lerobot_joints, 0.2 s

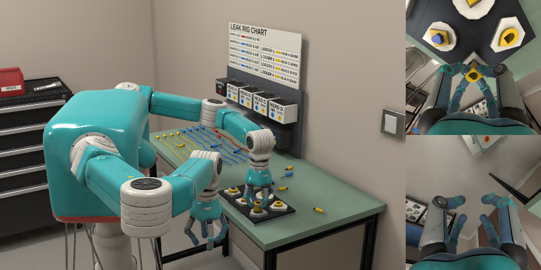R joints 67 81 -66 139 90 -83 62, 311 -290 100, 0 0 -100, 98 18 0, 41, tips 0 -28 123, 28 0 123, 0 27 123, -27 0 123. L joints 83 12 -70 66 -100 89 94, 481 -25 55, 0 0 -100, 90 43 0, 23, tips 0 17 122, 17 0 122, 0 -19 122, -16 0 122. Torso joints 455. Base. Camera 291 -1264 752, 1 94 -35, 100 -2 -2
{"right_j1.pos": 66.5, "right_j2.pos": 81.5, "right_j3.pos": -65.6, "right_j4.pos": 138.7, "right_j5.pos": 89.7, "right_j6.pos": -82.9, "right_j7.pos": 61.8, "right_grip.pos": 33, "right_thumb_x.pos": 0.0, "right_thumb_y.pos": -27.5, "right_thumb_z.pos": 122.8, "right_index_x.pos": 27.8, "right_index_y.pos": 0.0, "right_index_z.pos": 123.5, "right_middle_x.pos": 0.0, "right_middle_y.pos": 27.0, "right_middle_z.pos": 122.7, "right_ring_x.pos": -27.3, "right_ring_y.pos": 0.0, "right_ring_z.pos": 123.2, "left_j1.pos": 82.7, "left_j2.pos": 12.0, "left_j3.pos": -70.0, "left_j4.pos": 66.3, "left_j5.pos": -100.0, "left_j6.pos": 89.3, "left_j7.pos": 94.0, "left_grip.pos": 18, "left_thumb_x.pos": 0.0, "left_thumb_y.pos": 17.4, "left_thumb_z.pos": 122.2, "left_index_x.pos": 17.0, "left_index_y.pos": 0.0, "left_index_z.pos": 121.9, "left_middle_x.pos": 0.0, "left_middle_y.pos": -18.7, "left_middle_z.pos": 122.1, "left_ring_x.pos": -16.4, "left_ring_y.pos": 0.0, "left_ring_z.pos": 122.0, "t1.pos": 455.1, "forward.pos": 0.0, "left.pos": 0.0, "turn_left.pos": 0.0}

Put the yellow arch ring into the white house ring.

{"right_j1.pos": 66.5, "right_j2.pos": 81.5, "right_j3.pos": -65.6, "right_j4.pos": 138.7, "right_j5.pos": 89.7, "right_j6.pos": -82.9, "right_j7.pos": 61.8, "right_grip.pos": 32, "right_thumb_x.pos": 0.0, "right_thumb_y.pos": -27.6, "right_thumb_z.pos": 122.8, "right_index_x.pos": 27.7, "right_index_y.pos": 0.0, "right_index_z.pos": 123.5, "right_middle_x.pos": 0.0, "right_middle_y.pos": 27.2, "right_middle_z.pos": 122.7, "right_ring_x.pos": -27.2, "right_ring_y.pos": 0.0, "right_ring_z.pos": 123.3, "left_j1.pos": 82.7, "left_j2.pos": 12.2, "left_j3.pos": -70.1, "left_j4.pos": 66.5, "left_j5.pos": -100.2, "left_j6.pos": 89.2, "left_j7.pos": 94.4, "left_grip.pos": 6, "left_thumb_x.pos": 0.0, "left_thumb_y.pos": 7.0, "left_thumb_z.pos": 116.9, "left_index_x.pos": 6.0, "left_index_y.pos": 1.0, "left_index_z.pos": 116.8, "left_middle_x.pos": 0.0, "left_middle_y.pos": -4.6, "left_middle_z.pos": 116.0, "left_ring_x.pos": -5.3, "left_ring_y.pos": 1.0, "left_ring_z.pos": 116.9, "t1.pos": 455.1, "forward.pos": 0.0, "left.pos": 0.0, "turn_left.pos": 0.0}
